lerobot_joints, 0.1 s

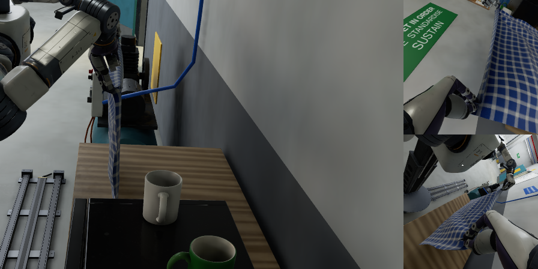R joints 73 80 -35 121 127 -91 -60, 368 -287 462, 34 -1 -94, -24 97 -10, 0, tips 14 36 126, 24 47 124, 7 52 127, -10 43 56, -22 42 51. L joints 70 115 -50 142 109 -28 -29, 400 299 470, 64 0 -77, -49 77 -41, 0, tips 16 -39 125, 25 -50 126, 4 -46 125, -10 -43 56, -22 -42 51. Torso joints 834. Base. Camera 337 -1546 860, 21 90 -38, 98 -18 12
{"right_j1.pos": 72.9, "right_j2.pos": 80.1, "right_j3.pos": -35.4, "right_j4.pos": 121.4, "right_j5.pos": 127.1, "right_j6.pos": -91.2, "right_j7.pos": -60.0, "right_grip.pos": 0, "right_thumb_x.pos": 14.2, "right_thumb_y.pos": 35.8, "right_thumb_z.pos": 125.6, "right_index_x.pos": 24.2, "right_index_y.pos": 46.8, "right_index_z.pos": 124.5, "right_middle_x.pos": 6.6, "right_middle_y.pos": 52.3, "right_middle_z.pos": 126.5, "right_ring_x.pos": -10.0, "right_ring_y.pos": 43.4, "right_ring_z.pos": 55.7, "right_little_x.pos": -21.8, "right_little_y.pos": 41.7, "right_little_z.pos": 51.0, "left_j1.pos": 70.3, "left_j2.pos": 114.7, "left_j3.pos": -50.0, "left_j4.pos": 142.2, "left_j5.pos": 109.4, "left_j6.pos": -28.2, "left_j7.pos": -28.8, "left_grip.pos": 0, "left_thumb_x.pos": 15.6, "left_thumb_y.pos": -39.3, "left_thumb_z.pos": 125.1, "left_index_x.pos": 25.3, "left_index_y.pos": -50.1, "left_index_z.pos": 125.7, "left_middle_x.pos": 4.2, "left_middle_y.pos": -46.4, "left_middle_z.pos": 124.9, "left_ring_x.pos": -10.2, "left_ring_y.pos": -43.2, "left_ring_z.pos": 56.0, "left_little_x.pos": -21.9, "left_little_y.pos": -41.6, "left_little_z.pos": 50.9, "t1.pos": 834.2, "forward.pos": 0.0, "left.pos": 0.0, "turn_left.pos": 0.0}

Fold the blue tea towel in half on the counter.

{"right_j1.pos": 72.9, "right_j2.pos": 80.2, "right_j3.pos": -35.4, "right_j4.pos": 121.4, "right_j5.pos": 127.1, "right_j6.pos": -91.2, "right_j7.pos": -60.0, "right_grip.pos": 0, "right_thumb_x.pos": 17.2, "right_thumb_y.pos": 59.3, "right_thumb_z.pos": 116.8, "right_index_x.pos": 20.8, "right_index_y.pos": 38.6, "right_index_z.pos": 120.8, "right_middle_x.pos": 5.4, "right_middle_y.pos": 41.8, "right_middle_z.pos": 121.1, "right_ring_x.pos": -10.1, "right_ring_y.pos": 43.7, "right_ring_z.pos": 55.6, "right_little_x.pos": -21.1, "right_little_y.pos": 40.9, "right_little_z.pos": 51.7, "left_j1.pos": 70.4, "left_j2.pos": 114.7, "left_j3.pos": -50.0, "left_j4.pos": 142.2, "left_j5.pos": 109.4, "left_j6.pos": -28.3, "left_j7.pos": -28.9, "left_grip.pos": 0, "left_thumb_x.pos": 17.1, "left_thumb_y.pos": -59.2, "left_thumb_z.pos": 117.6, "left_index_x.pos": 20.7, "left_index_y.pos": -38.6, "left_index_z.pos": 121.1, "left_middle_x.pos": 4.9, "left_middle_y.pos": -39.6, "left_middle_z.pos": 121.1, "left_ring_x.pos": -10.7, "left_ring_y.pos": -42.7, "left_ring_z.pos": 55.6, "left_little_x.pos": -21.5, "left_little_y.pos": -41.6, "left_little_z.pos": 50.9, "t1.pos": 834.2, "forward.pos": 0.0, "left.pos": 0.1, "turn_left.pos": 0.0}
